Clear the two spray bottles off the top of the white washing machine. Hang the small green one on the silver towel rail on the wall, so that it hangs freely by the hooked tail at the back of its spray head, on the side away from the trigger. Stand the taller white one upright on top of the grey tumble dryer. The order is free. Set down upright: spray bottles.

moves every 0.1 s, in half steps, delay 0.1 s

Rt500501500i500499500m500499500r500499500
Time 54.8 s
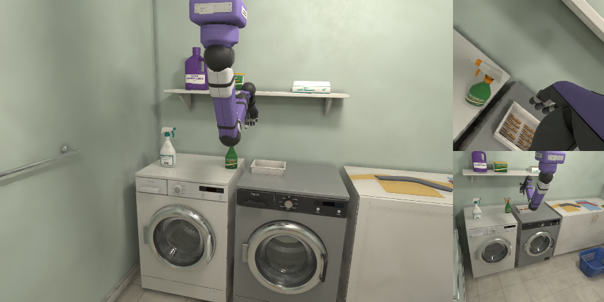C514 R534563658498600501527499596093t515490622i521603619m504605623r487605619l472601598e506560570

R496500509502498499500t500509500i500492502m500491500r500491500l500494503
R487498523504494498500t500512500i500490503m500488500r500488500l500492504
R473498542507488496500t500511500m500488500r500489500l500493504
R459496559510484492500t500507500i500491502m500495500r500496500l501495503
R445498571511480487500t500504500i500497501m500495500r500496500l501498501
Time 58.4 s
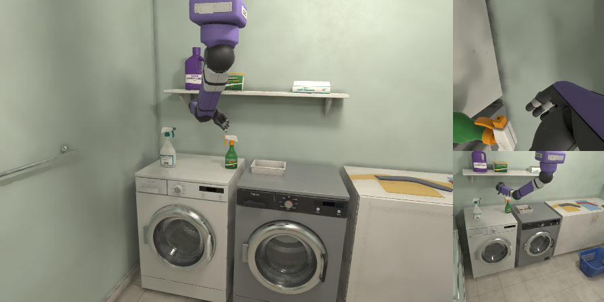C514 R502576702563578503499497600066t515507622i521588623m504588623r488589620l472589604e474536599

hold
R509510500
R521522500501500502500
R534538500
R541544500t500504500i500493500m500496500r500497500
R540546499i500492500m500495500r500496500l500494502
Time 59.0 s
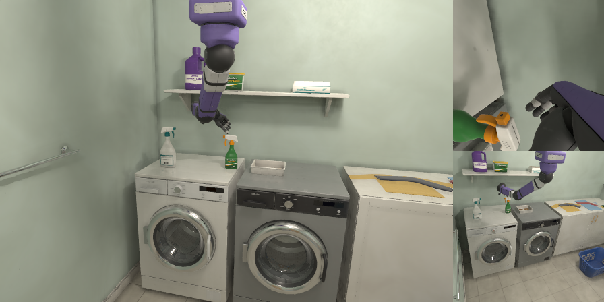C514 R506579702562578503499497600066t515507622i521588623m504588623r488589620l472589604e476538598

R536540499t500504500m500495500
R525532500m500495500r500496500l500497501
R521524500t500502500r500496500l500497501
R512514500t500502500r500496500
Rt500501500
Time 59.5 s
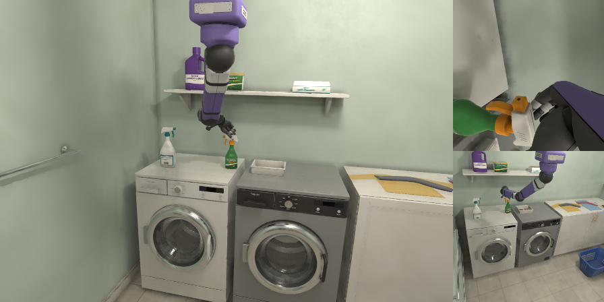C514 R514589702562578503499497600053t515512622i521580623m504581623r488583620l472584606e481541596

Rt500505499i500497500m500498499
Rt499502500i500496500m500496500r500497500l500497501
Rt499504500i500495500m500495500r500495500l500495501
Ri500495500m500496500r500495500l500495501
Rt500503500i500496500m500495500r500494500l501495501
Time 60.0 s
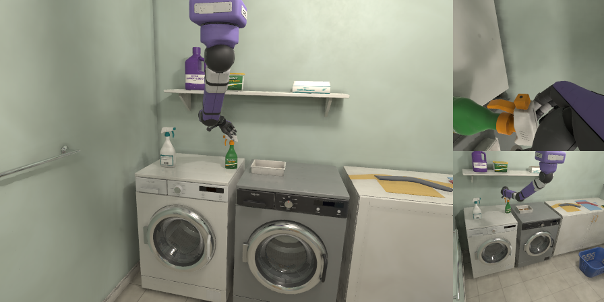C514 R515589702562578503499497600045t515516622i521576623m504577623r488578620l472579607e482541596

Rt500503500i500497500m500495500r500494500l501494500
Rt500503500i500497500m500495500r500494500l500495500
Rt500504500m500495500r500494500l500495500
Rt500504500i500498500m500495500r500494500l500493500
Rt500505500i500498500m500495500r500494500
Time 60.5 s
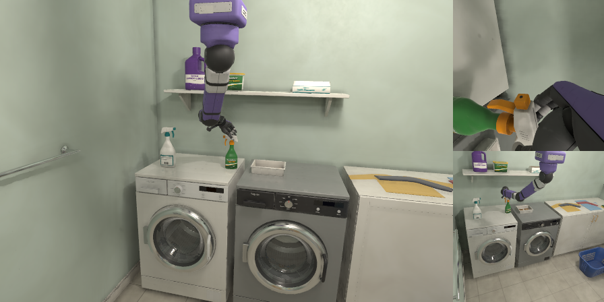C514 R515589702562578503499497600034t515521622i521571623m504569623r488569620l472570608e482541596

Rt500505500i500498500m500495500r500493500l500495500
Rt500505500i500498500m500495500r500493499l500496500
Rt500505500i500498500m500495500r500498499l500496500
Rt500500499i500498500m500495500l500496500
Rt500500499i500498501m500500499l500496500
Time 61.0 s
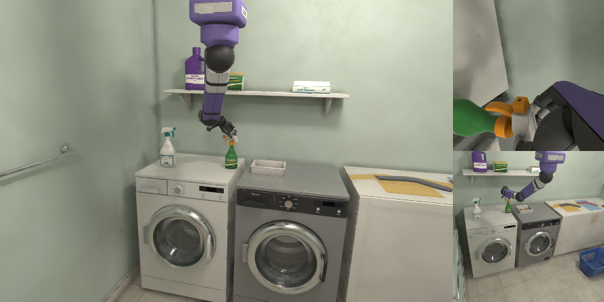C514 R515589702562578503499497600024t515526622i521568623m504562623r487561620l472562608e482541596

Ri500498500m500500499l500496500
Rt500501500i500495499l500495499
Ri500494499l500495499
Ri500497500
Rt500504500i500503501l500504501
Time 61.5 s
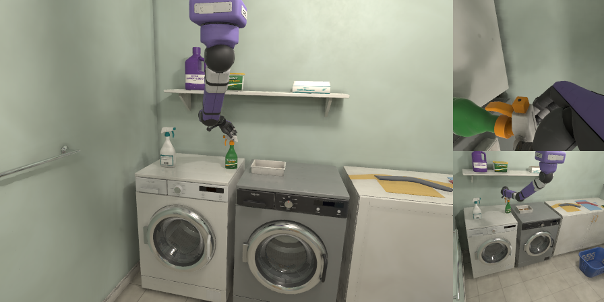C514 R515589702562578503499497600023t515525622i521563622m504563623r488562619l472555607e482541596

Rt502520494i500495498m500495498r500499500l500507501
R500492500t504534486i499485495m500490496r500496499
R500480500t505539479i499479492m501486494r501493498
R499462503t504536481i499478492
R498448505t503537480i499475491m501484493l500499500
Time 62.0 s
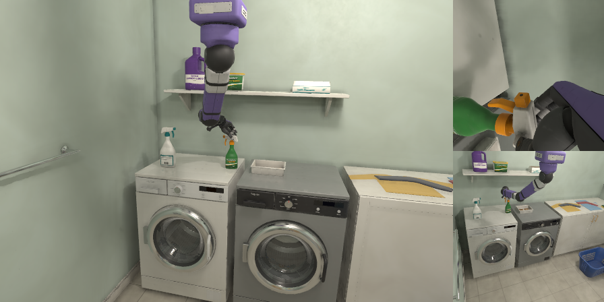C514 R515589702562578503499497600018t517531621i521564623m504563623r487561619l472560608e482541596

R497446504
R499456503t501537480
R501472502
R500486500
hold
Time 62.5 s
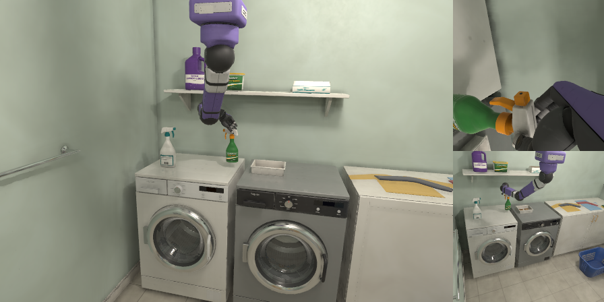C514 R515578702562578503499497600017t518531621i519564623m504562623r488559619l472559608e481540597

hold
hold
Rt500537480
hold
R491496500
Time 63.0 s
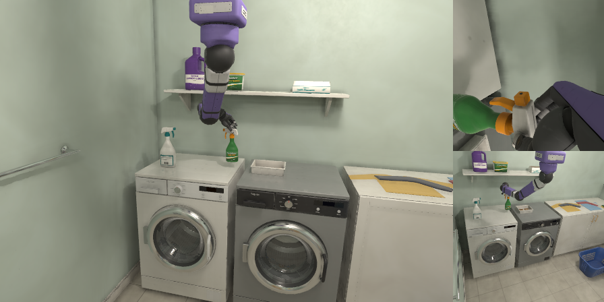C514 R515578702562578503499497600017t518530621i519564623m504562623r488559619l472559608e481539598

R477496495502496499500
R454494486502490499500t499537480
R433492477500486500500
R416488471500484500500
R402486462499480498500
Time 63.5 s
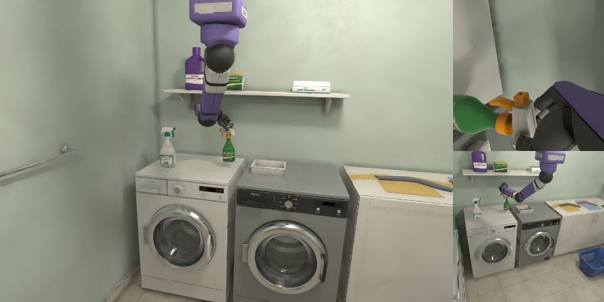C514 R507577700562578507494497600017t517530621i519564622m504562623r488559619l472559608e478542594

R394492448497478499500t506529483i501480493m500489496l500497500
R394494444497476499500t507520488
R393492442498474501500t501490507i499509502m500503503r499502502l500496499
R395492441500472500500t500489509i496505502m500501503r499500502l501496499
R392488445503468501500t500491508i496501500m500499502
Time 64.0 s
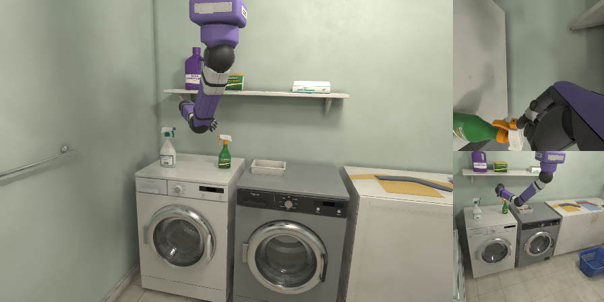C514 R481574689560578518474497597000t515552614i526551620m504553621r488556618l472556607e469549583

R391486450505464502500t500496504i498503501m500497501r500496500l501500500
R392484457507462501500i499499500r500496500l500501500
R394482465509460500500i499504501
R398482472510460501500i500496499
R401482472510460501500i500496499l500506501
